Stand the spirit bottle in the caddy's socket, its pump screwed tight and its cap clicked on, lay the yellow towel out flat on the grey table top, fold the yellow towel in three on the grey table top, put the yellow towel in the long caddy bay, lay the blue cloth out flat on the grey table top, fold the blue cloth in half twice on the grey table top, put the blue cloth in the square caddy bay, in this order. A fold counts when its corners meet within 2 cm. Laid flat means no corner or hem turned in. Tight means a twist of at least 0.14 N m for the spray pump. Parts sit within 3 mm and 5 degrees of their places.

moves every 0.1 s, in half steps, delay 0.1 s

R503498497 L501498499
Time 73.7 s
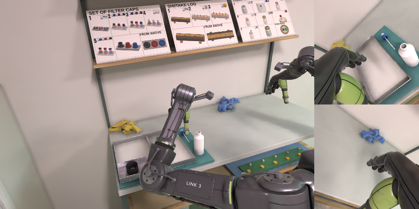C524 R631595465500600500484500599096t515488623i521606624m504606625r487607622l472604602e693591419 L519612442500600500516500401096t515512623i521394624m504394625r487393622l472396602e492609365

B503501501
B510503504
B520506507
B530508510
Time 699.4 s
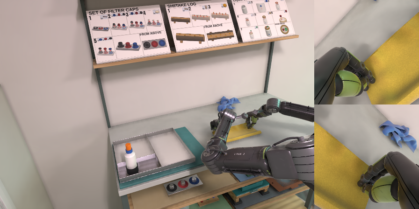C524 R630667518497600506463493593000t515547623i524550625m505549624r490543556l478542551e709630457 L580667503499600507513507401000t514444619i522452624m505460619r490458557l479458551e547632408

L500500497t505481489r500499499
Li498514493
hold
Lt505484490i497513494m500503498
Lt504485491i497511494m500503498
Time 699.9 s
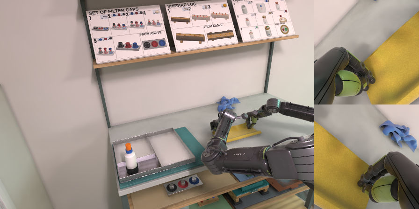C524 R630667518497600506463493593000t515547623i524550625m505549624r490543556l478542551e709630457 L580668503499600507513507401000t514443619i522453624m505460619r490457556l479458551e547632407

Lt504486492i497511495m500502499
Lt503486492
Li495507497
R501498496 L503498494t502488493
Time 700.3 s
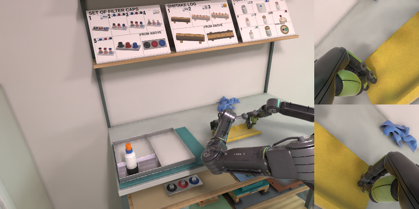C524 R630667518497600506463493593000t515547623i524550625m505549624r490543556l478542551e709630457 L579668503499600507513507401000t516443619i525455624m505459620r490457556l479458551e547632407

R503498492 L503498492r500500501
R504500487 L503500489i497511495l500501501
R504500487 L504498487t505482489i496515493m500504498
R504500487 L506498486i496515493r500500499l500500499
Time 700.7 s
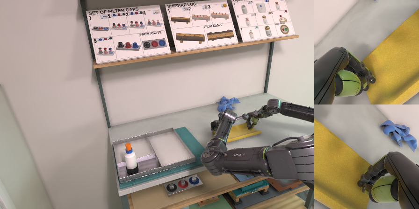C524 R631668516497600506463493593000t515547623i524550625m505549624r490543556l478542551e710631456 L580668501499600507513507401000t515443619i523453624m505460619r490457557l478459552e547633407

R504498487 L504498487
R504498490 L502500490m500504497
R503498494 L502500493
hold
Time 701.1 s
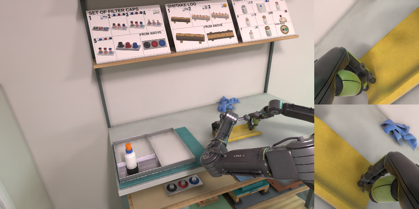C524 R632668514497600506463493593000t515547623i524550625m505549624r490543556l478542551e712632456 L581668499499600507513508401000t514443619i523453625m505460619r490457556l478458551e546633405

R500498497
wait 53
L500500497
hold
hold
hold
hold
L500500497
L500502497
hold
hold
hold
R500500497
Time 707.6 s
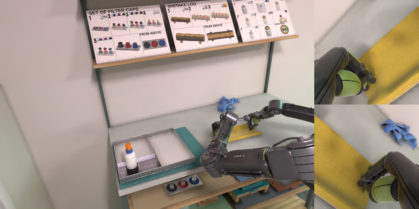C524 R631668514497600506463493593000t515547623i524550625m505549624r490543556l478542551e712632456 L581668499499600508513508401000t514443619i523453625m505460619r490457556l478458551e546634405

R502500493 L502500493
R503500489 L503500489
R504500487 L506502483
R504500485 L506502480
R506502483 L506500480
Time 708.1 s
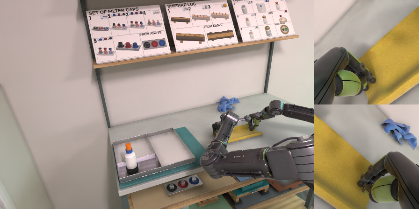C524 R632668512497600506463493593000t515547623i524550625m505549624r490543556l478542551e712632455 L581668497499600508513508401000t514443619i523453625m505460619r490457556l478458551e545634404

R507502482 L506500480
R507500482 L506502480
R506502483 L506502480
R505502482 L507502479
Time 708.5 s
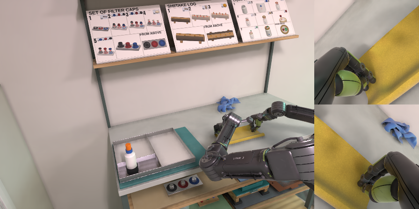C524 R633668509497600507463493593000t515547623i524550625m505549624r490543556l478542551e715633454 L582668493499600508513508401000t514443619i523453625m505460619r490457556l478458551e544635402

R505502482 L506502477
R507502482 L505502479497500500500
R507502482 L506502480
R507502482 L506502480
